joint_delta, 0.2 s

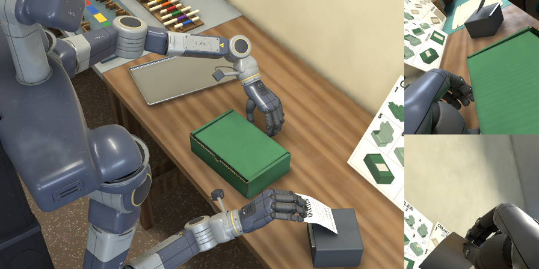R joints -28 -22 18 101 -123 -51 125, 462 -313 149, 84 -49 -25, 22 -12 97, 0, tips 16 44 122, 21 54 125, 4 55 124, -13 53 121, -27 54 109. L joints 12 74 -93 32 -46 65 108, 598 15 54, -17 -19 -97, -21 97 -15, 40, tips 15 -19 124, 21 -74 125, 4 -74 125, -12 -75 122, -27 -77 109. Torso joints 595. Base. Camera -173 -942 1259, 37 61 -70, 84 -55 -3

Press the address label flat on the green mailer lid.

R485487500520485506515500t501509496i500493497m500497499r500499500l500501500 L500500500500500500500499t500500500i500500500l500500500 B500500500
